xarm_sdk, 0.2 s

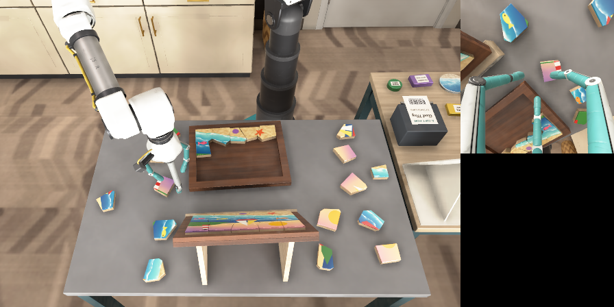R 259 -568 883, -1 1 -100, -99 13 1, 59, tips 0 -36 199, 31 18 199, -31 18 199. Base. Camera 767 -687 1734, -48 29 -83, 53 85 -2
arm.set_servo_cartesian([258.8, -568.3, 883.1, 179.6, 0.3, -97.7])
arm.set_gripper_position(287)
arm.move_thumb(0.0, -36.0, 199.3)
arm.move_index(31.2, 17.9, 199.4)
arm.move_middle(-30.9, 18.1, 199.2)
base.move(0.0, 0.0, 0.0)

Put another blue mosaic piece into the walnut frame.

arm.set_servo_cartesian([289.8, -616.3, 882.5, 180.0, -0.1, -89.1])
arm.set_gripper_position(290)
arm.move_index(31.6, 18.0, 199.4)
arm.move_middle(-31.0, 18.1, 199.3)
base.move(-0.1, 0.1, 0.0)
